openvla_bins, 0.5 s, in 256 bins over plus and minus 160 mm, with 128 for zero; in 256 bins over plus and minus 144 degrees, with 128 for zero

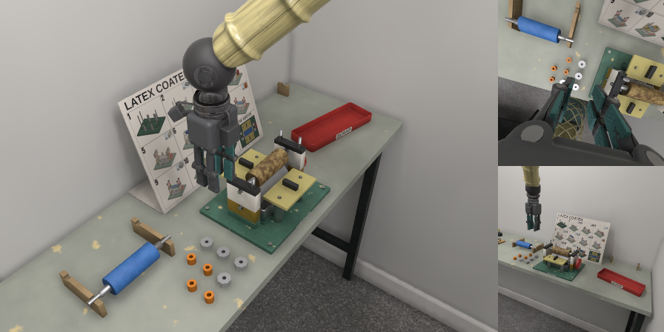R -65 16 861, 0 77 63, 60 -50 62, 34. Base. Camera 792, 0 -77 -63

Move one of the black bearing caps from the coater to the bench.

163 99 182 128 128 128 77 128 128 128
